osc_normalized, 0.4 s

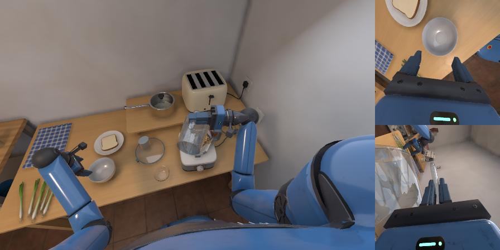R 463 -128 471, 24 97 -1, 1 1 100, 13. L 503 406 213, 25 0 -97, -84 -50 -22, 77. Base. Camera 103 -19 915, 59 -15 -79, -25 -97 0

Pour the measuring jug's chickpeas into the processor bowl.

[-0.213, 0.237, 0.003, -0.178, -0.356, 0.047, 1.00, 0.000, 0.000, 0.000, 0.000, 0.000, 0.000, -0.63, 0.000, 0.000, 0.000]
